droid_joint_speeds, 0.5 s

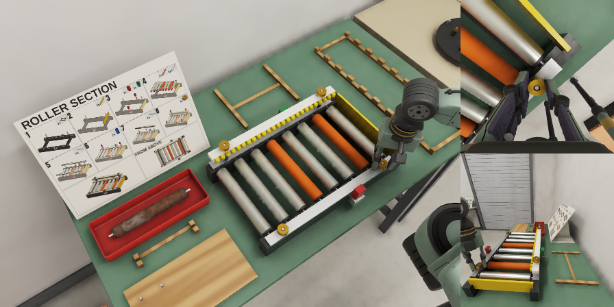R joints 104 109 -66 139 120 -91 86, 475 -133 940, 0 0 -100, -74 -67 0, 26. Torso joints 617. Base. Camera 236 486 1815, 46 -29 -84, -55 -84 -2

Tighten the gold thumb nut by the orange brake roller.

[0.02, 0.00, -0.02, 0.01, -0.02, 0.03, 1.89, 0.87, 0.008, 0.000, 0.000, 0.000]
